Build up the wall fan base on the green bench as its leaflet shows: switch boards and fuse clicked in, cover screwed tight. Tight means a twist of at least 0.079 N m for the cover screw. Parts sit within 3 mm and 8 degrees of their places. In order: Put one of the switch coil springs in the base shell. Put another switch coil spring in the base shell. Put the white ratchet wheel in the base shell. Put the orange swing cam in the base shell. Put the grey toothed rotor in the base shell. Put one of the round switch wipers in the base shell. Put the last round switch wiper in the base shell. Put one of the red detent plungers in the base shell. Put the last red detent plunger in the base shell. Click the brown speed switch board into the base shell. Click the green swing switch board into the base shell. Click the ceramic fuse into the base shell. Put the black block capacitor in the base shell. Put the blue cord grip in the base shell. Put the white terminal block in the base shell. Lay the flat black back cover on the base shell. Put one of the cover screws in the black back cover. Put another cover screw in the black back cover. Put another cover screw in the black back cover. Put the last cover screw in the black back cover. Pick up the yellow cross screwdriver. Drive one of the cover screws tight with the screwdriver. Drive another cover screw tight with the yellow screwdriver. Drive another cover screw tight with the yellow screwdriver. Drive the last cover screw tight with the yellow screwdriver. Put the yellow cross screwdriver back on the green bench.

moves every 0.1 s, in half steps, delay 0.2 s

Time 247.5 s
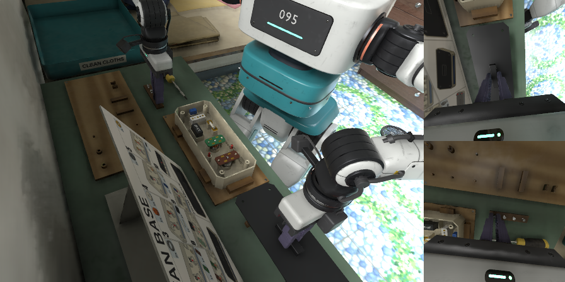C548 R473643417500600499453500588008e448580488 L553634306500600501587500549017e628566313

R500486500 L487464526
R500484500 L476482546
R498482501 L470492555
R498482501 L468496559
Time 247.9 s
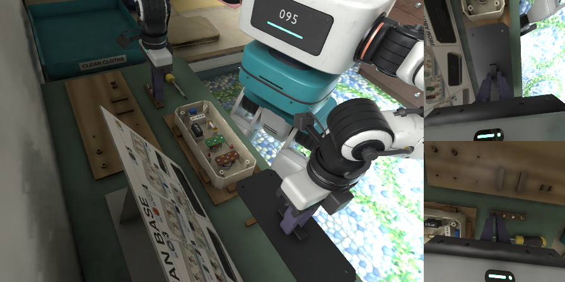C548 R473639417500600499453500588008e448579488 L550625312500600501587499549017e625562313

R503482500 L465498561500500500500e460486499
R504482499e498488494 L464500564
R507484495 L464500564
R510486493 L466502566
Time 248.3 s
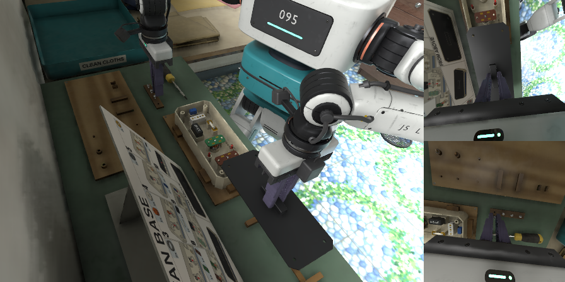C548 R473635417500600499453501588008e448578488 L543624323500600500587499549017e618560313

R513488491 L464502567
R515492490 L464500567
R518496490 L466500566
R518498490 L466498566
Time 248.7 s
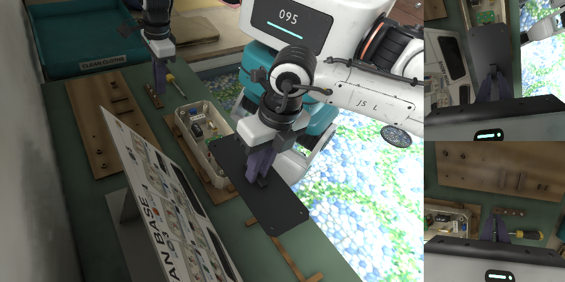C548 R476632415500600499453500588008e447576485 L535624338500600500587499549017e607558313

R518498490 L464498564e444486515
R518498490 L466500563
R518500490 L467500560
R515500490 L466498556
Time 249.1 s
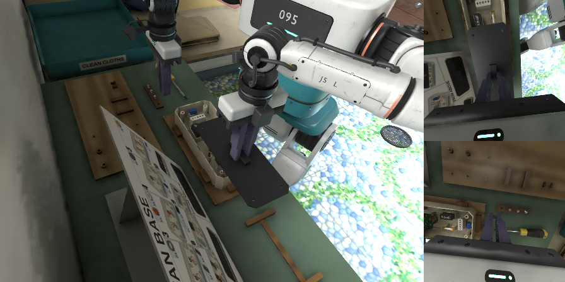C548 R479632413500600500453500588008e447577481 L528624353501600500587499549017e594556315

R513500491 L469498553
R513500494 L472498551
R513500494 L475498547
R513500494 L477500543e462492522
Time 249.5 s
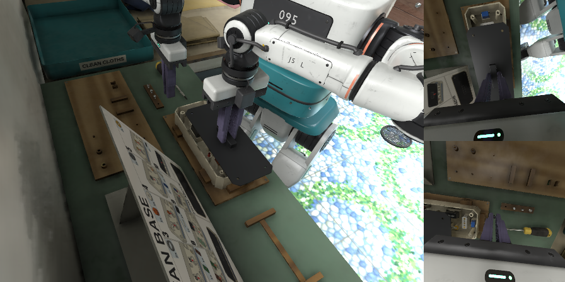C548 R483632411500600500453500588008e446577477 L521624365501600500587499549017e582555320

R510498493 L479504537e468492520
R511498495 L482506530
R509500496 L488512518
R505500497 L496518508
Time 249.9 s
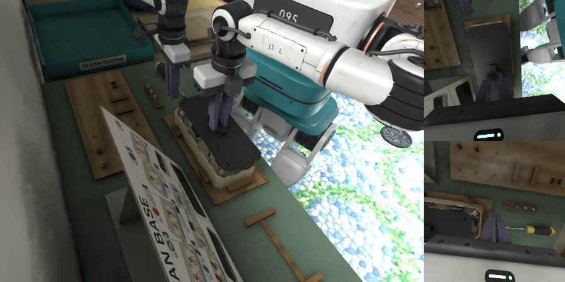C548 R485632409500600500453500588008e446577474 L516625374501600501587499549017e573554325

L500516503
R502500499 L500510500
L500504500
hold
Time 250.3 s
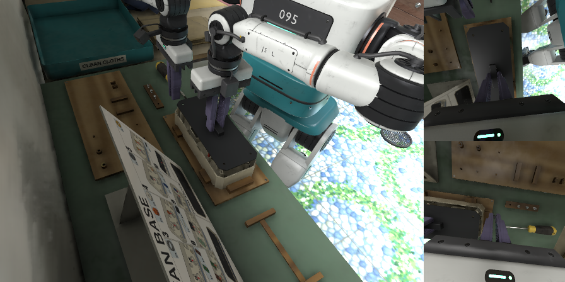C548 R486632409500600500453500588008e446577472 L514628376500600501587499549017e571556326

hold
L500502500
L499506498
L499508498
L500510500
L500510500
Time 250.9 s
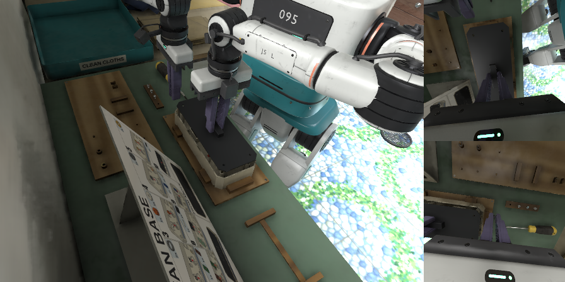C548 R486632409500600499453501588008e446577472 L514629376500600501587499549017e570556326

L500510500
L500508500
L500506500
L500506500
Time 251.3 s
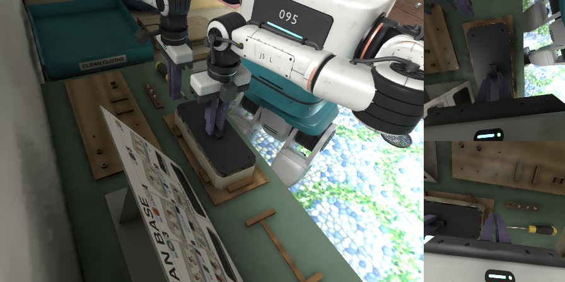C548 R486632409500600499453501588008e446577472 L514631376500600501587499549017e570557326

L500506500
hold
hold
hold
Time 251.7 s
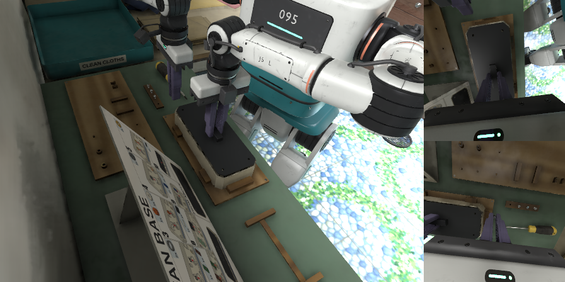C548 R486632409500600499453500588008e446577472 L514633376500600501587499549017e570558326

L498500501
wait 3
L500502500
hold
L500502500
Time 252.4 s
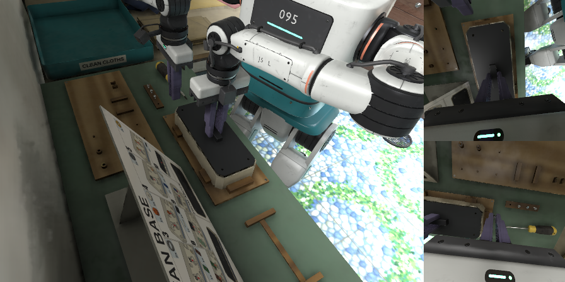C548 R486632409500600499453500588008e446577472 L514633376500600501587499549017e570558326

L500502503
hold
L500502500
hold
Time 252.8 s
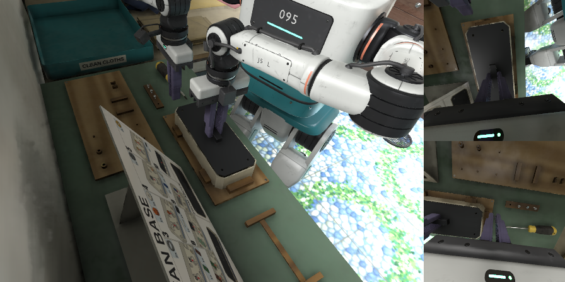C548 R486632409500600499453500588008e446577472 L514634376500600501587499549017e570559326

L500504497
hold
hold
L500502500
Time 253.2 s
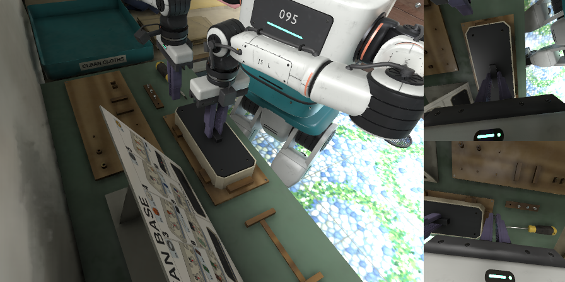C548 R486632409500600499453501588008e446577472 L514634376500600501587500549017e570559326

L500502500
L500502500
L500502500
L501502502
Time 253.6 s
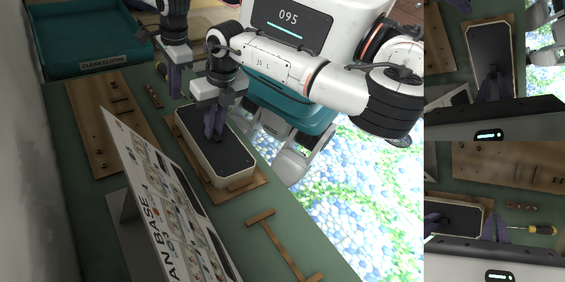C548 R486632409500600499453501588008e446577472 L514635376500600501587499549017e570559326

L500504500
L500504500
hold
L500500500
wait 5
L502500499
hold
hold
hold
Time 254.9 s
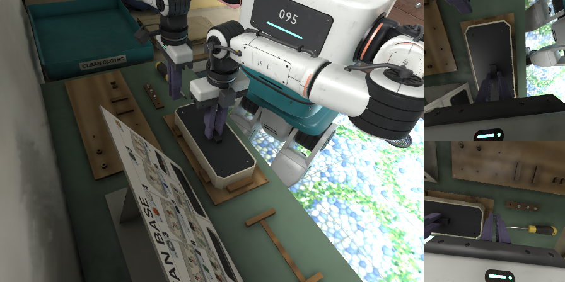C548 R486632409500600499453501588008e446577472 L514635376500600501587500549017e570560326

hold
L500502500500500500515
L502502499500500500507
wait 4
L498500501500500500506
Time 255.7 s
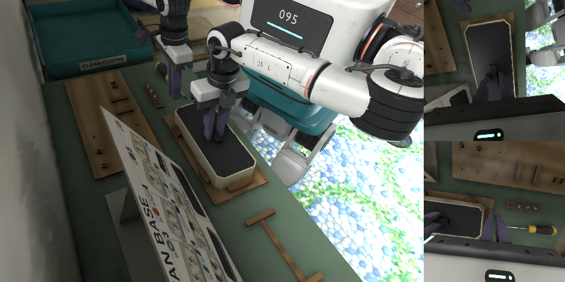C548 R486632409500600499453500588008e446577472 L514635376500600501587500549024e570560326

L498498501
hold
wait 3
R500498500 L500494500
R500496500 L500484500500500500503
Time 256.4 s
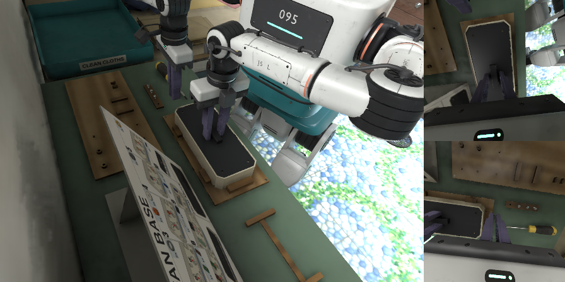C548 R486632409500600499453501588008e446577472 L514635376500600501587499549030e570560326

R500494500 L500472500
R499492498 L502458499500500500505
R499488498 L504446495
R500486500 L507442485
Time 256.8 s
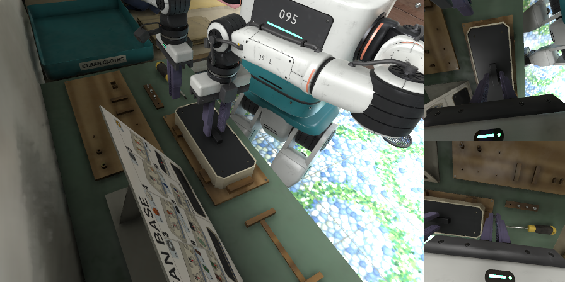C548 R486631409500600499453501588008e446577472 L514630376500600501587500549034e570558326

R505488497 L520452462
R508490490 L536470440500500500504
R510494483 L546482426e574494465
R511498480 L552488422e580496468
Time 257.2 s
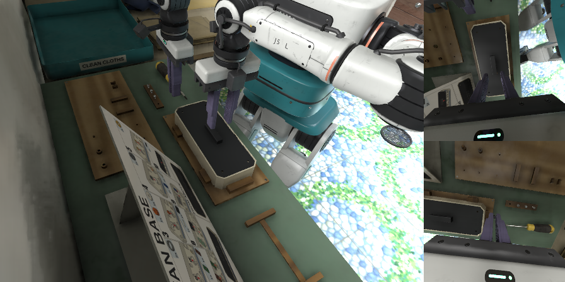C548 R487628408500600499453501588008e446576471 L518619370500600501587500549039e575553324

R510502483 L556490419
R509502481 L553490416499500498503
R511500480 L552488414
R510500483 L552488414
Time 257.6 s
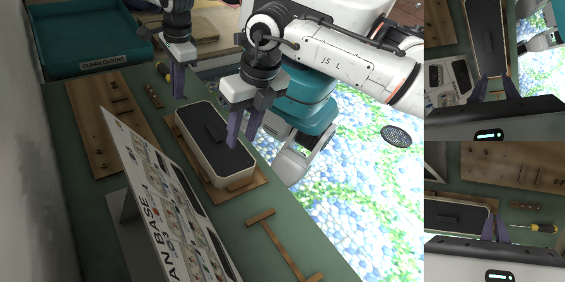C548 R489628404500600500453500588008e446576466 L529616352499600501587500549042e593553317

R510500483 L552488417e573504493
R510500483 L549488419499500498503e567502497
R510500483 L545490422e558506499
R508502484 L541492427e550508502
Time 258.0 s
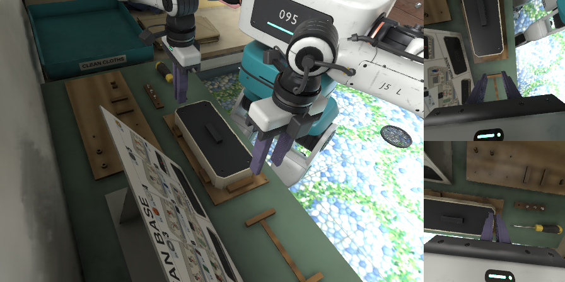C548 R491627400500600500453500588008e446576460 L541614334500600501587500549045e611556313

R507504485 L537492435
R505506489 L533494443
R503506493 L528494449
R502510499 L523496459
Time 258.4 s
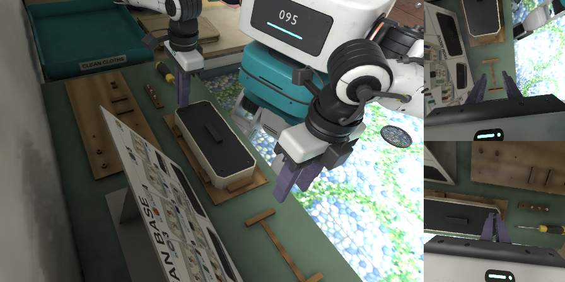C548 R493628397500600500453500588008e447576456 L550612318500600501587500549045e622558314

R500508500 L515498472
R498504501 L510498483
L507498493
hold
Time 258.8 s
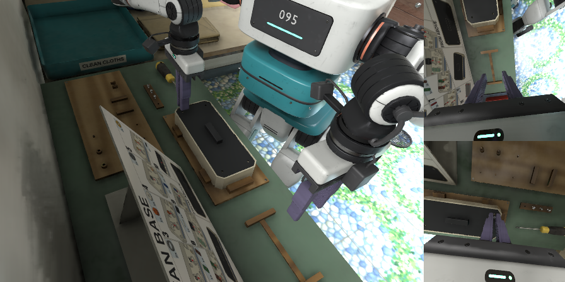C548 R493630396500600499453501588008e447577455 L554611310500600501587499549045e627559314

hold
hold
R500502500
R502504499
R502504499
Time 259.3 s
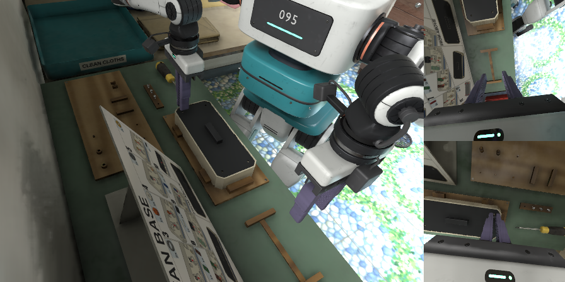C548 R493630396500600499453501588008e447577456 L555611310500600500587500549045e628559314

R500504500
R500504500
hold
R500502500
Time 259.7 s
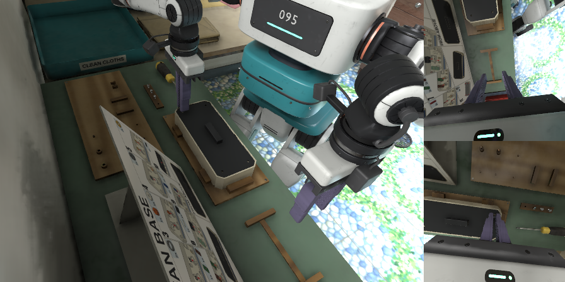C548 R493631396500600499453500588008e447577455 L555611310500600500587500549045e628559314

R500504500
R500504500
R500504500
R500504500
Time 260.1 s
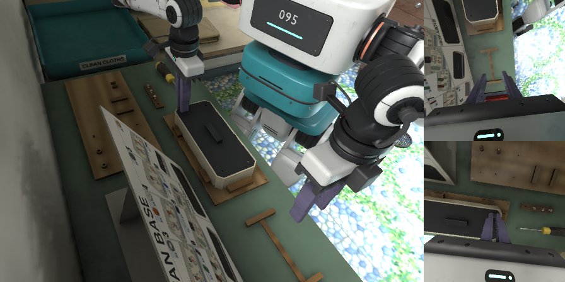C548 R493631396500600500453500588008e447578455 L555611310500600500587500549045e628559314

R500504500
hold
R500502500
R500504500
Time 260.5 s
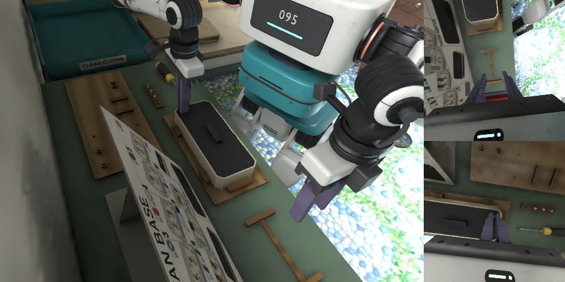C548 R493632396500600500453500588008e447578456 L555611310500600500587500549045e628559314

R500504500
R500504500
R500504500
R500504500
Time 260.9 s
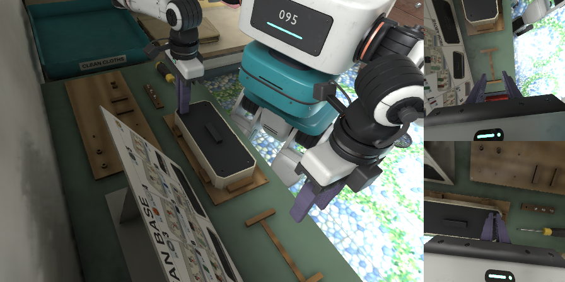C548 R493633396500600499453500588008e447579456 L555611310500600500587500549045e628559314

hold
R500502500
R500504500
hold
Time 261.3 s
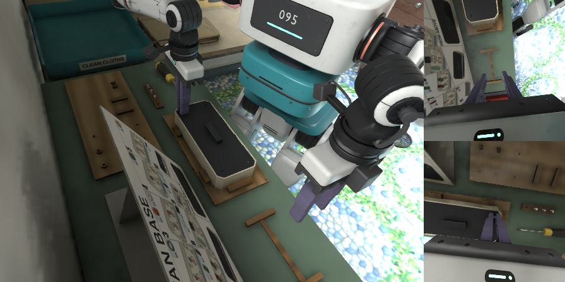C548 R493634396500600500453500588008e447579456 L555611310500600500587500549045e628559314

R500502500
R500502500
hold
hold
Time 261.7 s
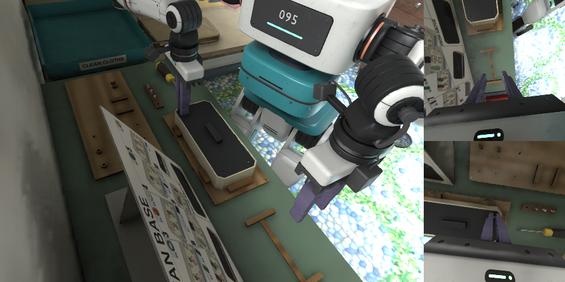C548 R493634396500600500453500588008e447579456 L555611310500600500587500549045e628559314

R500500500500500500514
R500500500500500500508
hold
hold
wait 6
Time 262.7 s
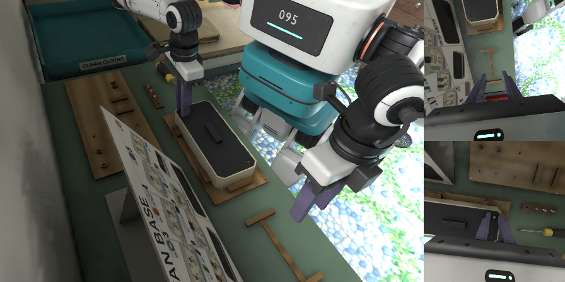C548 R493634396500600500453500588022e447579456 L555611310500600500587500549045e628559314

hold
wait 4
R500488500
R497478502
R483476517
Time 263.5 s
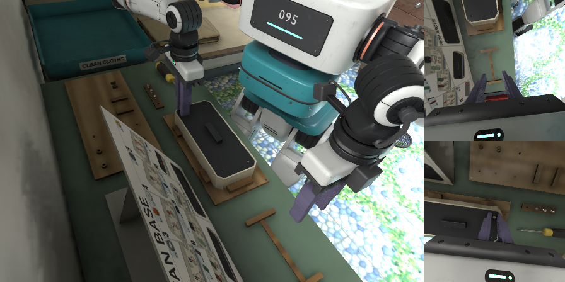C548 R493634396500600500453500588016e447579456 L555611310500600500587500549045e628559314

R466482536
R454490552
R445496561
R441500566
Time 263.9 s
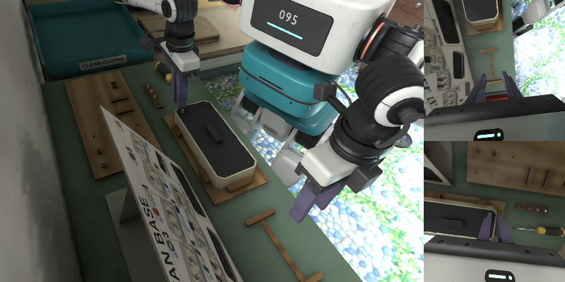C548 R490630400500600499453501588016e446577461 L555611310500600500587500549045e628559314

R439502567
R443512565
R453526555
R471544532
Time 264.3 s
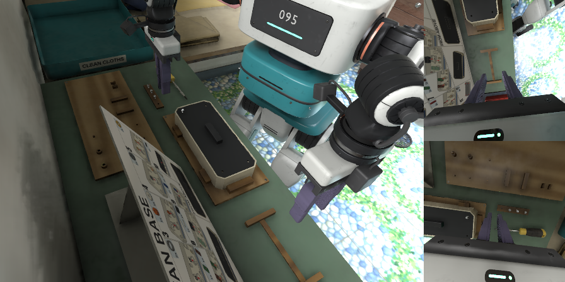C548 R477629414500600499453501588016e447577483 L555611310500600500587500549045e628559314

R488554511e507506520
R497546502
R497530502
R500514503
